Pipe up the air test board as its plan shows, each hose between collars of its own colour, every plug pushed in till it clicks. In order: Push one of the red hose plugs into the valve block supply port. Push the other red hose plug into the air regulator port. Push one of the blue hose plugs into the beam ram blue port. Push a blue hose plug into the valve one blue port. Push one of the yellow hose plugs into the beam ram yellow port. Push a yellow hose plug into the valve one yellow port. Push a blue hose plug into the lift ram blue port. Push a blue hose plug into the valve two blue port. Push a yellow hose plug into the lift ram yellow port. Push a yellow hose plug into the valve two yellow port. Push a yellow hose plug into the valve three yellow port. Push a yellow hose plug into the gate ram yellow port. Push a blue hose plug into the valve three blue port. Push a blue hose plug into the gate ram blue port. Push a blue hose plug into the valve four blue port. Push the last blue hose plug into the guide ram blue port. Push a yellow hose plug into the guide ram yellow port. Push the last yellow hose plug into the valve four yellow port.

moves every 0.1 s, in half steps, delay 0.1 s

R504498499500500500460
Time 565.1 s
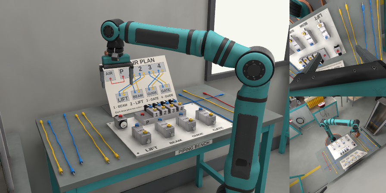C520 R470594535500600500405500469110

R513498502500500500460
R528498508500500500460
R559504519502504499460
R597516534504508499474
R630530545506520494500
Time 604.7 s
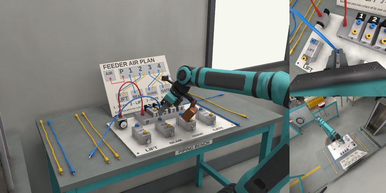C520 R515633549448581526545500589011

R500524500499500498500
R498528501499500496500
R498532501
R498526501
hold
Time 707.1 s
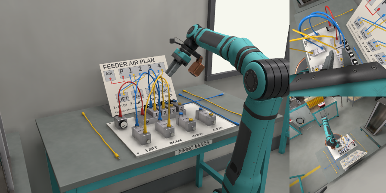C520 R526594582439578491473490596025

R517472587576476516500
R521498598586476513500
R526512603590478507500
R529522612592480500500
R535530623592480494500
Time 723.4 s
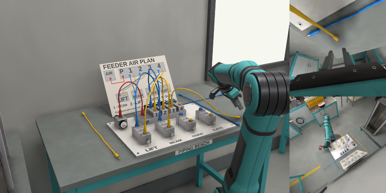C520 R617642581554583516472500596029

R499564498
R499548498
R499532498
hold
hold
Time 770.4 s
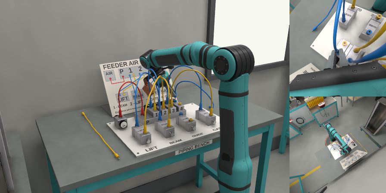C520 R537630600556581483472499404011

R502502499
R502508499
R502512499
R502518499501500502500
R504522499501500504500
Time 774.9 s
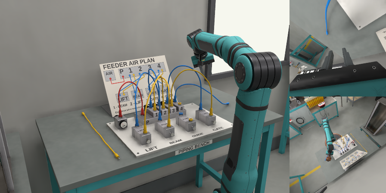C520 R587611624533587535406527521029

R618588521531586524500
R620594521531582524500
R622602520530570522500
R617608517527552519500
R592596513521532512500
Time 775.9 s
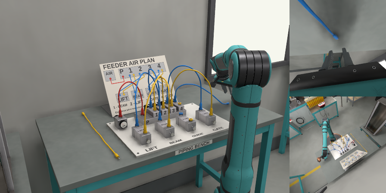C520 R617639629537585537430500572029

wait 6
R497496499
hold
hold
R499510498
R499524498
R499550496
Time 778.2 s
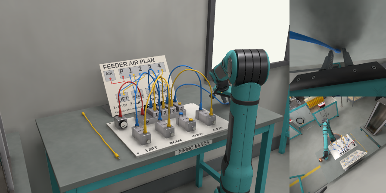C520 R617655629537585537430500571029

hold
hold
hold
R499490496
R499478496
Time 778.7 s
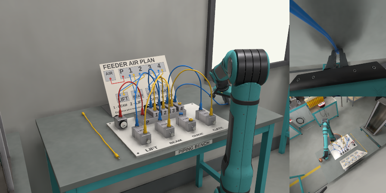C520 R617655629537585537430500571011

R499456498
R499432498
R499416498
R499414498
R499430498
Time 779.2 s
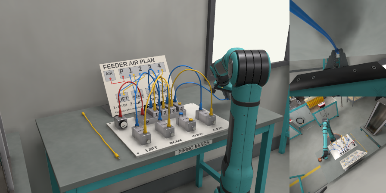C520 R617645629537585537430500571011

R499456498
R499476498
hold
hold
hold
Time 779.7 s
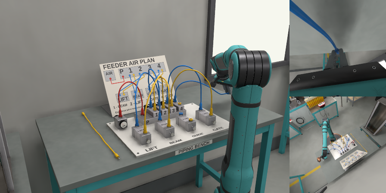C520 R617638629537585537430500571011

hold
R494482494
R484462484501504502500
R466428467504510507500
R446398448511518515500
R429380430522528529500
R420372420534534540500
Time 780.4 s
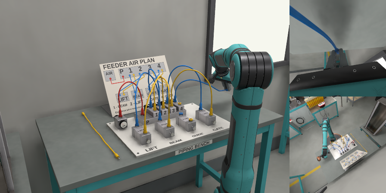C520 R613631626536586537432497574011

R414372416545536549500
R414376416553536554500
R412380415557532561500
R409382411557530566500
R406382408550530570500
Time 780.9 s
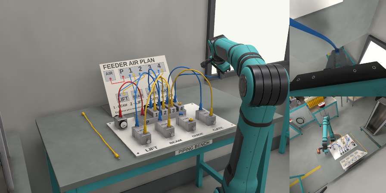C520 R598608611521582554457459580011

R400382404543528575500
R396386399534526580500
R393390395527522584500
R387398389519516586500
R381408385511512587500
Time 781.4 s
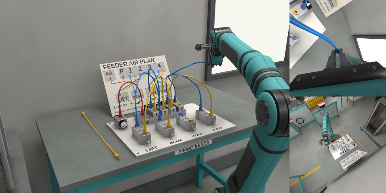C520 R578585592495567574504426567011

R374428381501506588500
R370450376487500586500
R372490381471498581500
R377528390454498573500
R397574413441506565500
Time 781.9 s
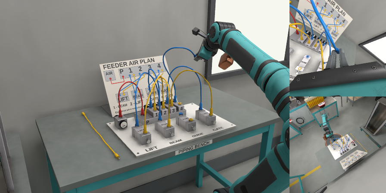C520 R555574570465558574545442568011

R418608440435516559500
R444640470437524552500
R464658493445530545500
R484662509458526534500
R495652516472520524500
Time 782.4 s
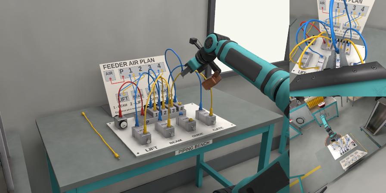C520 R542592561450565557565485574011

R503620516
R504586511
R502550508496504501500
hold
R501510502
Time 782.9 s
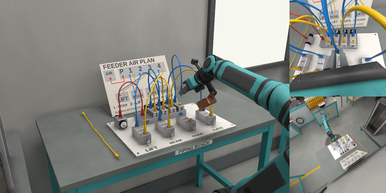C520 R541614563448567553572502569011

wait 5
R501500502
hold
hold
R501500502
hold
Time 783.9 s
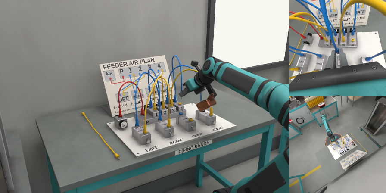C520 R542616563448567553573502569011

hold
R501520502
R500540500
R500564500
R500576500
R500576500
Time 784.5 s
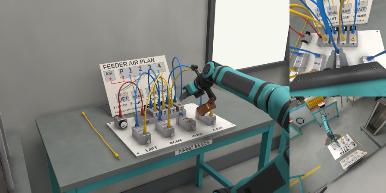C520 R541622564448567553573502569011

R500566500
R500548500
R500534500
R500524500
R500522500
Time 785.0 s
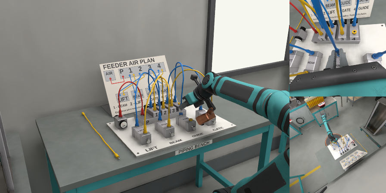C520 R541632564448567553573502569011

R500524500
R501526502497500499500
R499528503497500497500
R499532503
R499526503
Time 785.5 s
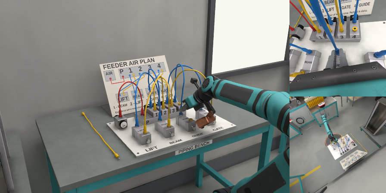C520 R542636564448567553573502569011

R499524503
hold
hold
R499508503497500499500
R500504500500500500514
R500502500
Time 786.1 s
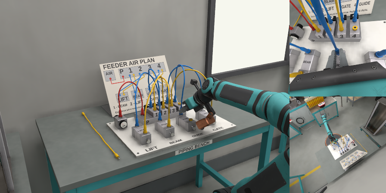C520 R542637564448567554573501569011

hold
hold
R502494499
R508484493
R516466484
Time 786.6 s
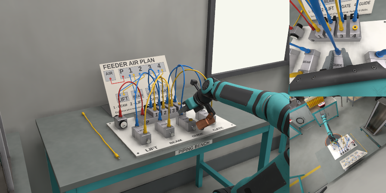C520 R542638564448567554573501569025

R524426476
R527386473
R521350479
R515330487
R505320494503498497500
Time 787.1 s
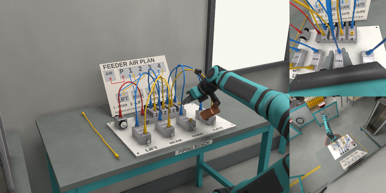C520 R546621559448567554573501569025

R500314500506494494500
R493312504519490486500
R486314509531482478500
R469324514550476472500
R448340523564468469500
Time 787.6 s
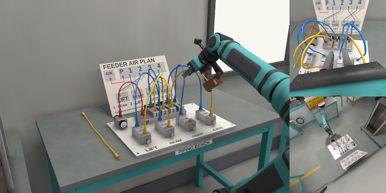C520 R545587559451566557569489572025

R420374534574460468500
R396406544575452466500
R373444551572448462500
R356474556566444456500
R343502561560444450500
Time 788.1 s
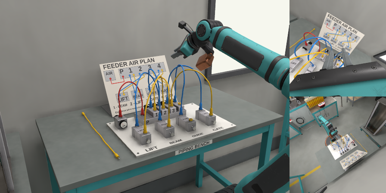C520 R530567566447550569541444572025

R335522563553446441500
R331538562549450436500
R329548563548452432500
R330558560546456433500
R332564558546456433500
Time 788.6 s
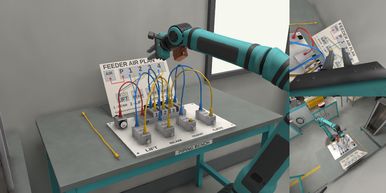C520 R497572580444550566486416552025

R335570555546458433500
R339576553546458433500
R340580551548458432500
R343584548548458434500
R348590544546456433500
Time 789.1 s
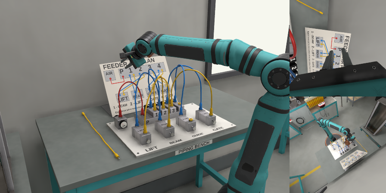C520 R467587590450554567439423517025

R353594540543454432500
R361598538540452428500
R364602535538452429500
R367606532538452429500
R369614529539452431500
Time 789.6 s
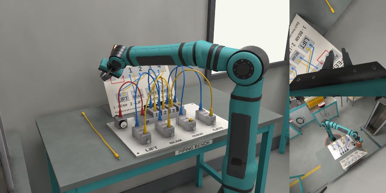C520 R440605598455559568412459477025

R372620526537456440500
R375628523534462449500
R383632521528472464500
R394630517522480476500
R421610510
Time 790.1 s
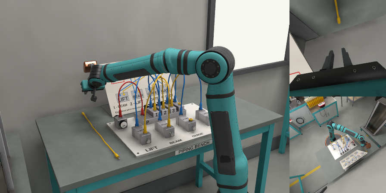C520 R419626603459559570412495453025

R451582505
R475546502
R491520499
hold
hold
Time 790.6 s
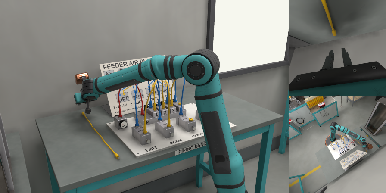C520 R410640604459557571414500450025

hold
hold
hold
R504496499
R506494498
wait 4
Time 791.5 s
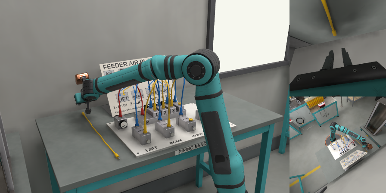C520 R410640604458557571414500449025

R501510497
R501524497
R501548497500502500500
R502566499500504500500
R502570499
R502562499500504500500
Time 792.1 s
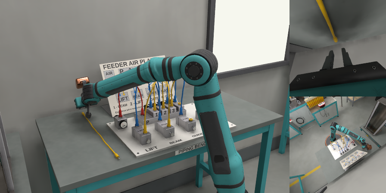C520 R410647604459557571413500450025

R502546499
R502530499
hold
R504506499
hold
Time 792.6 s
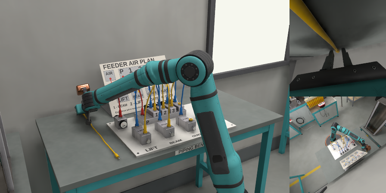C520 R410655604460557572412500452025

hold
R502498499500500500474
hold
hold
hold
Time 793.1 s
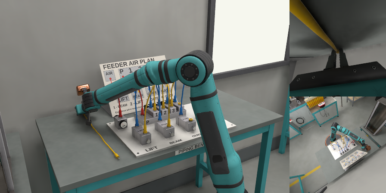C520 R410655604460558572412500452011

R501494497
R501484497
R501468497
R504442499
R504422499
R502412499
R502418499
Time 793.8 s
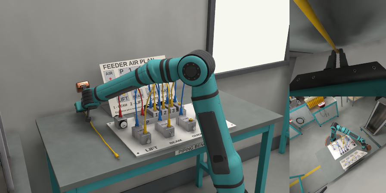C520 R410647604460558572412500452011

R502442499
hold
hold
hold
hold
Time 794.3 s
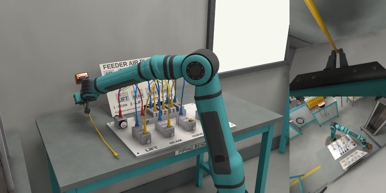C520 R410639604460558572412500452011

hold
R508478498
R514454498
R534412493495504504500
R556376491490510507500
R577352484483518514500
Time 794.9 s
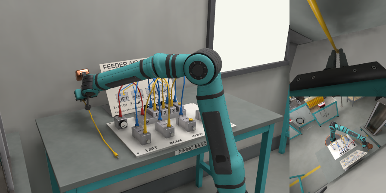C520 R413630603461558571412498453011

R589342478477524520500
R600344472472532530500
R609350465468538539500
R618356460466542546500
R626364454468544550500
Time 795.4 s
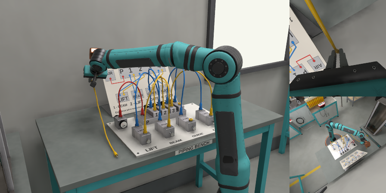C520 R431602598463563568407474473011

R632374445466544551500
R638384439465542549500
R646398432461538544500
R651412427458534541500
R655426419453532536500
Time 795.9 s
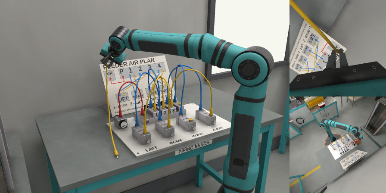C520 R457581587460566564418443507011

R657438414450530533500
R660452409449528531500
R661462407448528529500
R664472404448528529500
R664482404448530529500
